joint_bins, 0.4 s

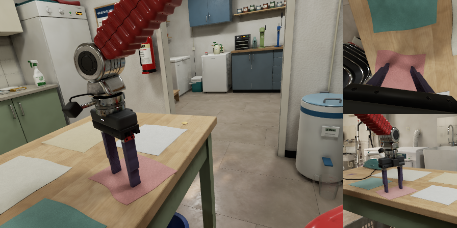R joints -49 31 93 0 56 -66, 413 448 874, 0 0 -100, 91 42 0, 75. Camera -51 454 1163, 91 -28 -32, -33 -94 -11

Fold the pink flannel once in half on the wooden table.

127 123 137 129 123 109 151
